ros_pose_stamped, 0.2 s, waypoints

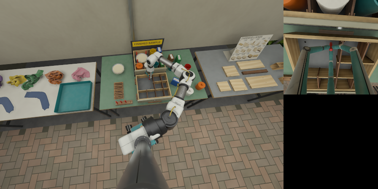R 559 -388 81, -1 -2 -100, -72 -69 2, 7, tips 0 -9 199, 8 6 199, -9 6 198. Base. Camera 44 -33 1081, 32 -16 -93, -44 -90 0
pose: {position: {x: 0.5588, y: -0.3881, z: 0.0812}, orientation: {x: 0.920, y: -0.392, z: 0.001, w: 0.010}}
gripper: {position: 0.0073}
thumb: {thumb_x: 0.0000, thumb_y: -0.0089, thumb_z: 0.1985}
index: {index_x: 0.0082, index_y: 0.0061, index_z: 0.1987}
middle: {middle_x: -0.0089, middle_y: 0.0064, middle_z: 0.1983}
base: {forward: 0.0000, left: 0.0000, turn_left: 0.000}

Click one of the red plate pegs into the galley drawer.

pose: {position: {x: 0.5579, y: -0.3893, z: 0.0820}, orientation: {x: 0.920, y: -0.391, z: 0.000, w: 0.011}}
gripper: {position: 0.0000}
thumb: {thumb_x: 0.0000, thumb_y: 0.0038, thumb_z: 0.1937}
index: {index_x: -0.0104, index_y: -0.0032, index_z: 0.1909}
middle: {middle_x: 0.0097, middle_y: -0.0033, middle_z: 0.1905}
base: {forward: 0.0000, left: -0.0001, turn_left: 0.000}
